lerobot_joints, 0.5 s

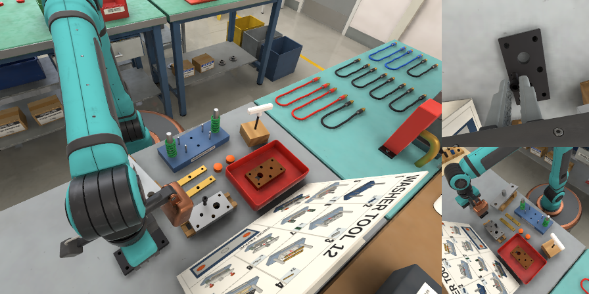R joints 9 6 100 0 75 -107, 699 -104 50, 0 0 -100, -99 -14 0, 12. Camera 892 -63 575, -51 37 -77, 52 85 6
{"j1.pos": 9.2, "j2.pos": 5.6, "j3.pos": 99.7, "j4.pos": -0.1, "j5.pos": 74.6, "j6.pos": -107.1, "grip.pos": 11}

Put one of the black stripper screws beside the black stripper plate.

{"j1.pos": 9.2, "j2.pos": 5.7, "j3.pos": 99.6, "j4.pos": 0.0, "j5.pos": 74.7, "j6.pos": -107.1, "grip.pos": 24}
